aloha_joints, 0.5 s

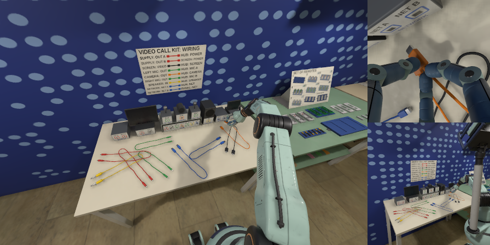R joints 35 66 44 36 59 93, 641 -329 55, 38 27 -89, -72 -51 -46, 8, tips 0 -21 147, 6 0 141, -9 1 143. Torso joints 277. Base. Head -14 44. Camera 52 190 731, 70 -17 -69, -24 -97 0
[0.605, 1.158, 0.761, 0.630, 1.022, 1.619, 0.06, 0.000, -0.021, 0.147, 0.006, 0.000, 0.141, -0.009, 0.001, 0.143, 0.277, 0.000, 0.000, 0.000, -0.244, 0.767]

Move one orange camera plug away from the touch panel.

[0.666, 1.070, 0.971, 0.719, 0.858, 1.632, 0.00, 0.000, -0.021, 0.146, -0.003, -0.003, 0.136, -0.002, 0.001, 0.140, 0.277, 0.000, 0.000, 0.000, -0.244, 0.767]
